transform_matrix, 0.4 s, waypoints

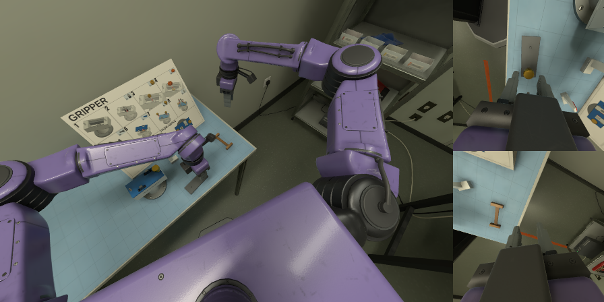R 583 -270 146, 0 0 -100, 77 -64 0, 34. L 366 -38 63, 0 0 -100, 96 29 0, 40. Camera 110 -30 627, 45 -22 -87, -44 -90 0
right matrix: 0.639 0.769 -0.001 0.583 0.769 -0.639 0.000 -0.270 -0.001 -0.001 -1.000 0.146; gripper: 0.034
left matrix: -0.286 0.958 -0.001 0.366 0.958 0.286 0.002 -0.038 0.002 0.000 -1.000 0.063; gripper: 0.040

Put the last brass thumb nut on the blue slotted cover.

right matrix: 0.639 0.769 -0.001 0.582 0.769 -0.639 0.000 -0.270 -0.001 0.000 -1.000 0.147
left matrix: -0.286 0.958 -0.001 0.368 0.958 0.286 0.002 -0.039 0.002 0.000 -1.000 0.038
